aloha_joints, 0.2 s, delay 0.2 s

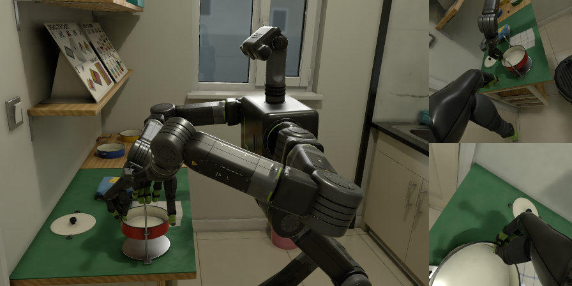R joints 87 13 -96 90 58 -83 97, 500 20 103, -18 10 -98, 95 -25 -20, 0, tips 15 39 124, 21 50 125, 3 52 125, -13 47 122, -28 49 109. L joints 99 82 -78 107 121 -79 -43, 383 335 294, 0 0 -100, -35 94 0, 96, tips 15 12 123, 21 -106 124, 4 -106 125, -13 -107 122, -28 -104 102. Torso joints 273. Base. Camera 408 1094 700, -18 -93 -31, -98 18 3
[1.734, 1.429, -1.368, 1.862, 2.119, -1.384, -0.743, 1.00, 0.015, 0.012, 0.123, 0.021, -0.106, 0.124, 0.004, -0.106, 0.125, -0.013, -0.107, 0.122, -0.028, -0.104, 0.102, 1.518, 0.229, -1.668, 1.575, 1.009, -1.441, 1.692, 0.00, 0.015, 0.039, 0.124, 0.021, 0.050, 0.125, 0.003, 0.052, 0.125, -0.013, 0.047, 0.122, -0.028, 0.049, 0.109, 0.273, 0.000, 0.000, 0.000]

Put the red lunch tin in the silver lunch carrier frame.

[1.734, 1.429, -1.369, 1.862, 2.119, -1.383, -0.743, 1.00, 0.015, 0.012, 0.123, 0.021, -0.106, 0.124, 0.004, -0.106, 0.125, -0.013, -0.107, 0.122, -0.028, -0.104, 0.102, 1.487, 0.219, -1.705, 1.548, 0.982, -1.396, 1.704, 0.00, 0.020, 0.077, 0.101, 0.018, 0.021, 0.107, 0.004, 0.045, 0.122, -0.012, 0.046, 0.121, -0.028, 0.049, 0.109, 0.273, 0.000, 0.000, 0.000]
